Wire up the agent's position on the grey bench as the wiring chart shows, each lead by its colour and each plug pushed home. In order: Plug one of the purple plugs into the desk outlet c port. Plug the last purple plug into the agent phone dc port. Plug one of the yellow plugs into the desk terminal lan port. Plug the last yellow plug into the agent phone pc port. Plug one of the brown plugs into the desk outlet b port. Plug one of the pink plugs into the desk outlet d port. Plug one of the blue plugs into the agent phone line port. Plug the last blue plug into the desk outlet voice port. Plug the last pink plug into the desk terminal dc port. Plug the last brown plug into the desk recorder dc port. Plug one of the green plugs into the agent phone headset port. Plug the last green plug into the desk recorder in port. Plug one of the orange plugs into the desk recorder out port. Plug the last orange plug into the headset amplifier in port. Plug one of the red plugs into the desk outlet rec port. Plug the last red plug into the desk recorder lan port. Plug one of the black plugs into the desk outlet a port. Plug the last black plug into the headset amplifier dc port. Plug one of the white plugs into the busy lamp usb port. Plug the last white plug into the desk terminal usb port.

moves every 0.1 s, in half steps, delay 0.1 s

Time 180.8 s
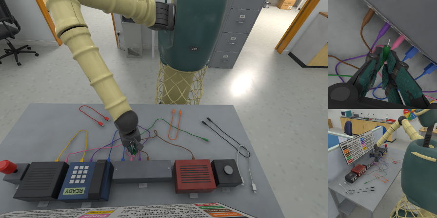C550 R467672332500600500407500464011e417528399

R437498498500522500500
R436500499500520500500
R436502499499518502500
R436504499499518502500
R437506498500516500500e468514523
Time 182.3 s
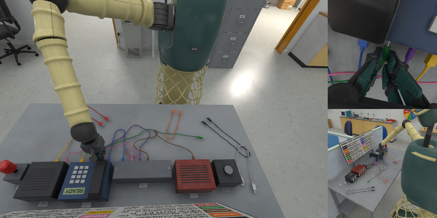C550 R429683327500600500400500497011e403540407

hold
R498500499
R499500497
R500498496
R500498496
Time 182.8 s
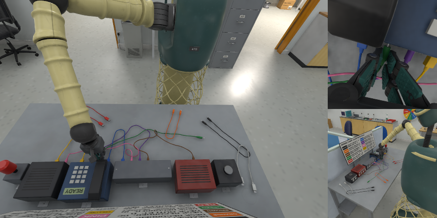C550 R429683326500600500400500497011e404540407

R499498495
R498500492
R498502492
R501502491
hold
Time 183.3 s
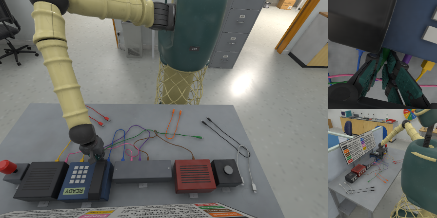C550 R429683324500600500400500497011e404541406

hold
R499502495
R500500493
R499500490
R501502487
R501502487
